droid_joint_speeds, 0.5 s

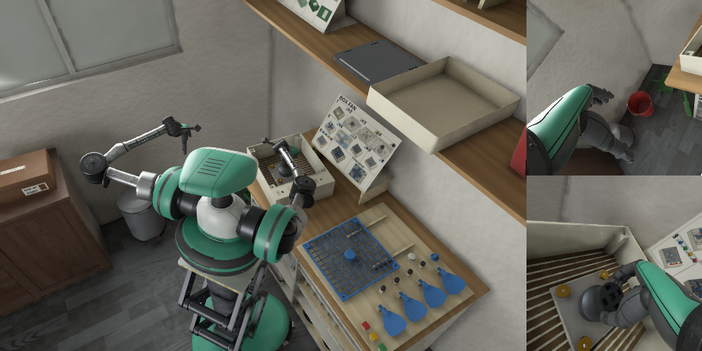R joints 78 0 -85 45 42 -60 62, 667 23 875, 0 1 -100, 99 -10 0, 49, tips 15 11 124, 24 75 125, 6 75 125, -10 42 56, -22 41 51. L joints 65 113 -49 136 77 -69 58, 366 405 1095, 0 0 -100, -91 -42 0, 96, tips 15 12 123, 21 -106 124, 4 -106 125, -13 -107 122, -28 -104 102. Torso joints 289. Base. Camera -603 -473 2271, 60 30 -74, 44 -90 -1

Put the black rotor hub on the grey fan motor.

[-0.02, -0.01, 0.00, -0.02, -0.01, 0.02, 0.00, 0.64, 0.000, 0.000, 0.000, 0.000, 0.000, 0.000, 0.000, 0.000, 0.000, 0.000, 0.000, 0.000, 0.000, 0.000, 0.000, 0.00, 0.00, 0.00, 0.00, 0.00, 0.00, 0.00, 0.00, 0.000, 0.000, 0.000, 0.000, 0.000, 0.000, 0.000, 0.000, 0.000, 0.000, 0.000, 0.000, 0.000, 0.000, 0.000, 0.000, 0.000, 0.000, 0.000]
